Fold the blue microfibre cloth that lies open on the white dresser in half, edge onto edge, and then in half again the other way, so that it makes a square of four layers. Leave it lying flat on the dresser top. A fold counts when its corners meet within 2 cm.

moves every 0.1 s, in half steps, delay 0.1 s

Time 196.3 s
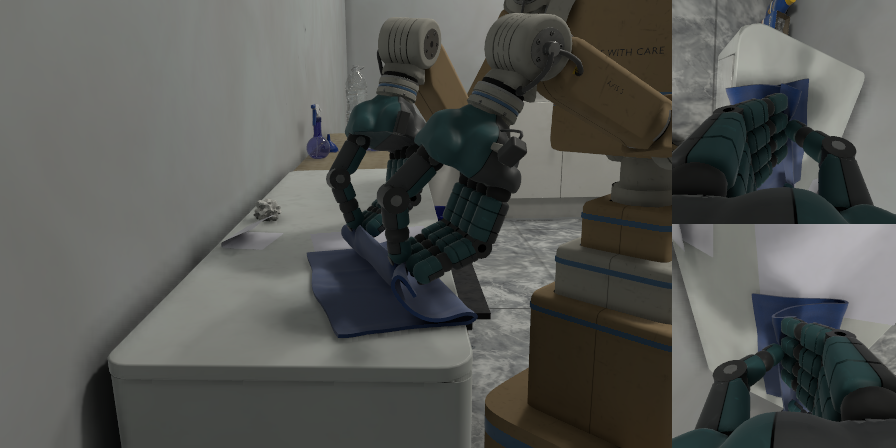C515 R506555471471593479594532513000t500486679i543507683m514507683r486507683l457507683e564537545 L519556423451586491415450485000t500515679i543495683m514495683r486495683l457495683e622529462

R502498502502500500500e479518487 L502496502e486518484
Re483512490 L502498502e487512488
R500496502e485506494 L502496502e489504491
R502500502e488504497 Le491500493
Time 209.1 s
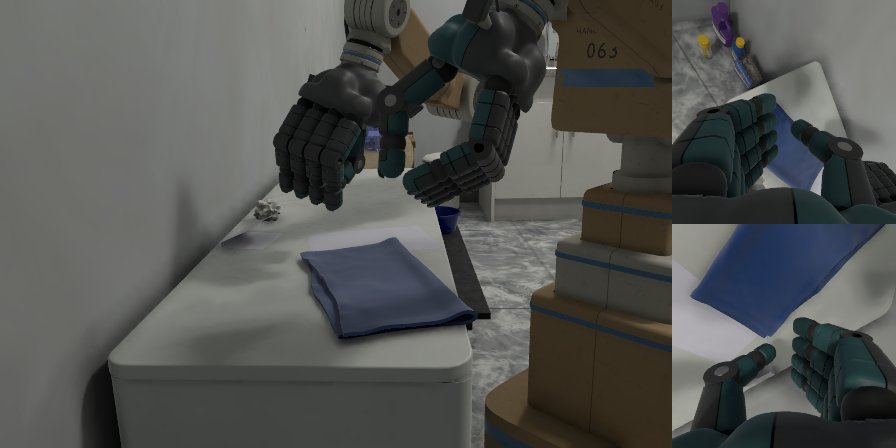C515 R491544473465593489441470425023t500474680i543523683m514523683r486523683l457523683e556516544 L519529409442581490427455551020t500524680i543479683m514479683r486479683l457479683e625507452

R516512516463602487500 L521498494482524498500
R516512514463600487500 L521498496482524496500
R514512514463600489500 L521498496482524496500
R514512514463602487500 L519496494482524498500
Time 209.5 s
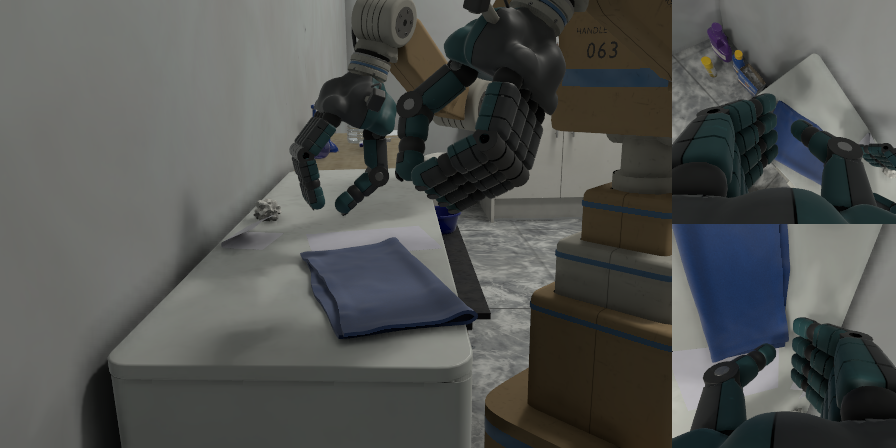C515 R494548476466593489406466506023t500474680i543523683m514523683r486523683l457523683e560522547 L523529407442581489439466571020t500524680i543479683m514479683r486479683l457479683e628510451

R514508514463602487500 L519496494482524498500
R512508514465602488500 L521498494482524498500
R512508514465600488500 L521498496482526498500
R513506512467594490500 L519498496482524496500
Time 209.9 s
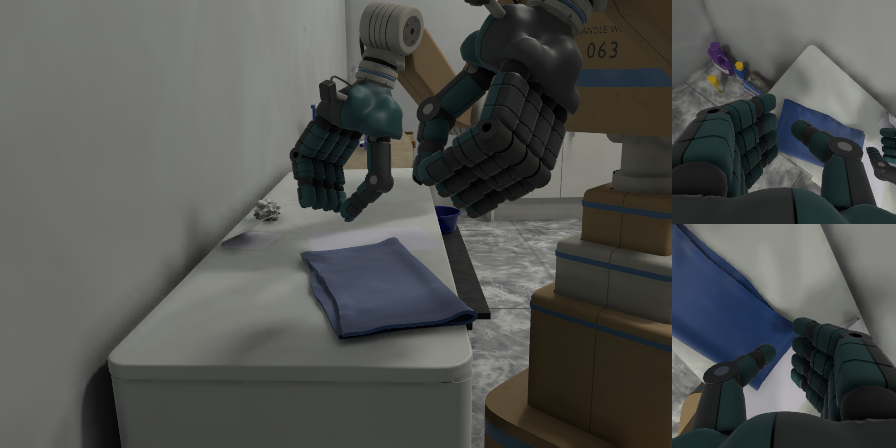C515 R496550479466593489431483570023t500474680i543523683m514523683r486523683l457523683e562524548 L527529405442580489451476584020t500524680i543479683m514479683r486479683l457479683e631511450

R513506512471584488500 L519496496482524496500
R509504509486552482500 L519496496482524498500
R507504511501520474500 L521498494482524498500
R505500511510504469500 L519498496484522498500
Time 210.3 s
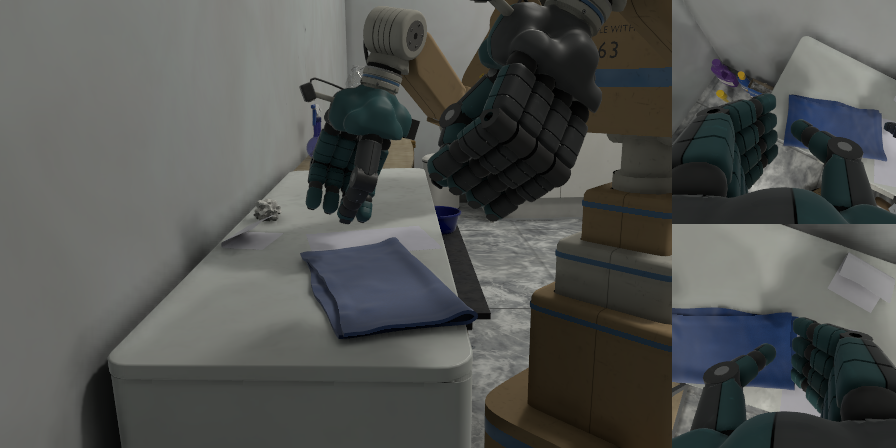C515 R499552481469595490480504598023t500474680i543523683m514523683r486523683l457523683e562526549 L531529404441580489467489594020t500524680i543479683m514479683r486479683l457479683e634513448

R505500511510500469500 L516498498486520498500
R503498508510500469500 L514498498488516497500
R503496508508500471500 L510496499490512499500
R503494506504500482500 L504496502496508500500
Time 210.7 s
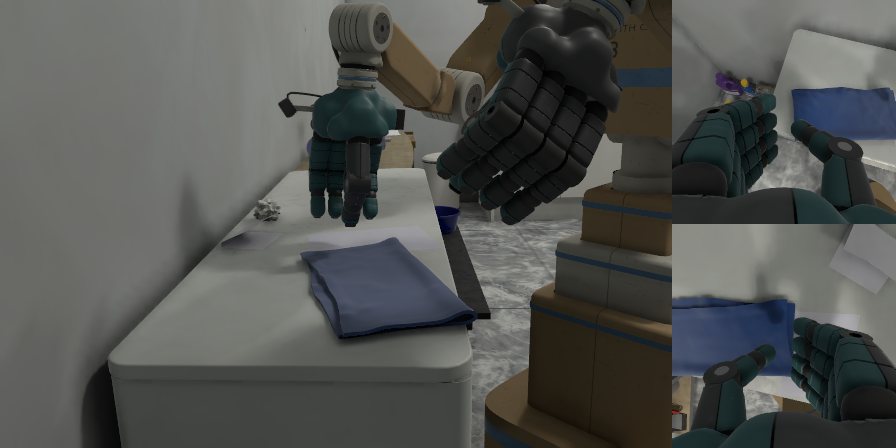C515 R500554482491600498483500599023t500474680i543523683m514523683r486523683l457523683e552515547 L534530403441580489482500598020t500524680i543479683m514479683r486479683l457479683e637515447

hold
L502494502
hold
hold
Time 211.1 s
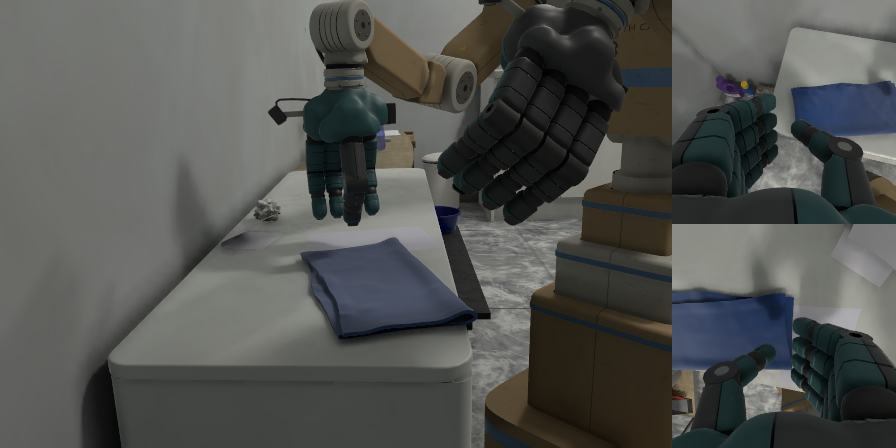C515 R500553482499600500483500599023t500474680i543523683m514523683r486523683l457523683e550510546 L534530402441580490485501599020t500524680i543479683m514479683r486479683l457479683e638515447

hold
hold
L500496504
hold
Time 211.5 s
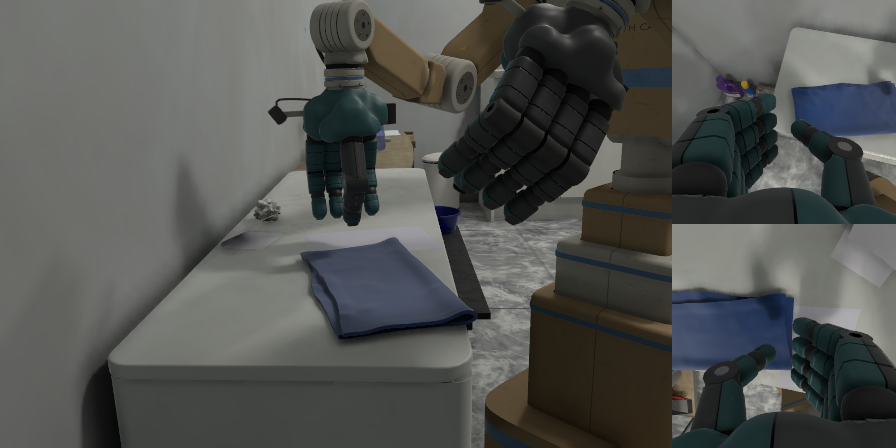C515 R500553482499600500483500599023t500474680i543523683m514523683r486523683l457523683e550510546 L534530402441580490485501599020t500524680i543479683m514479683r486479683l457479683e638514446

L500496502
hold
hold
R504508500500500498500
